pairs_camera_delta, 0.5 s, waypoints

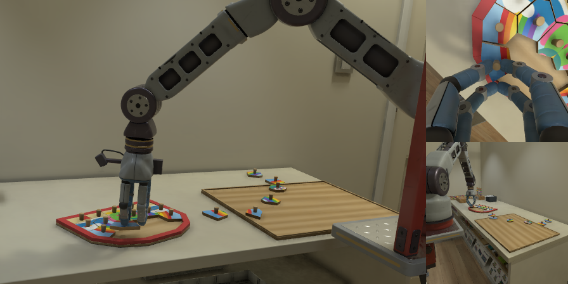R -172 164 1235, -9 98 20, 1 -20 98, 6, tips 18 -11 147, 18 11 147, -18 6 146, -18 -5 146. Camera 478, 9 -98 -20

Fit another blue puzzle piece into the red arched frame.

position x=+2 y=+20 z=+6 rotation rx=+0.2 ry=-1.8 rz=-0.4 grip=-6 thumb thumb_x=+0 thumb_y=+11 thumb_z=-5 index index_x=+0 index_y=-17 index_z=-8 middle middle_x=+0 middle_y=-12 middle_z=-6 ring ring_x=+0 ring_y=+12 ring_z=-6
